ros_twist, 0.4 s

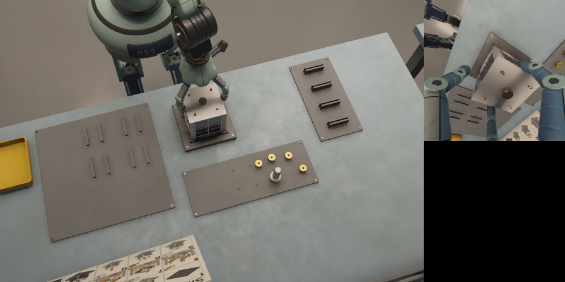R 354 80 116, 9 -1 -100, 100 0 9, 102, tips 0 -56 148, 56 25 147, -55 23 147. Base. Camera 934 -64 1136, -39 12 -91, 29 96 0

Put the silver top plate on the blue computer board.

twist: {linear: {x: 0.000, y: 0.000, z: 0.000}, angular: {x: 0.00, y: 0.00, z: 0.00}}
gripper: {position: 0.142}
thumb: {thumb_x: 0.000, thumb_y: -0.049, thumb_z: -0.005}
index: {index_x: 0.068, index_y: 0.048, index_z: -0.006}
middle: {middle_x: -0.068, middle_y: 0.052, middle_z: -0.005}
cmd_vel: {linear: {x: 0.000, y: 0.000}, angular: {z: 0.000}}
